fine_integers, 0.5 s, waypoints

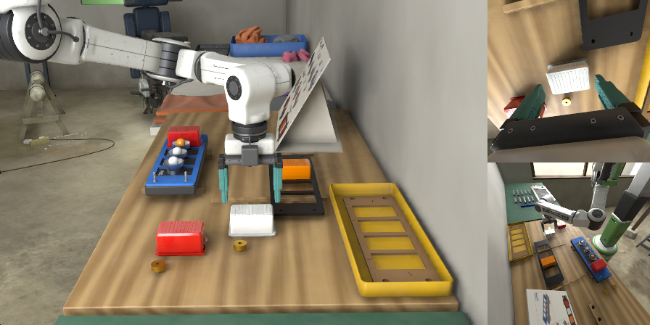R 731 83 79, 0 0 -100, 98 18 0, 94. Base. Camera 937 -939 533, -20 92 -35, 98 20 -3
73071,8318,7862,-20080,-24152,8,9400,0,0,0

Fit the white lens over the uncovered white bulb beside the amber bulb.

73120,8179,3991,-20114,-24182,-15,9400,9,-7,-3
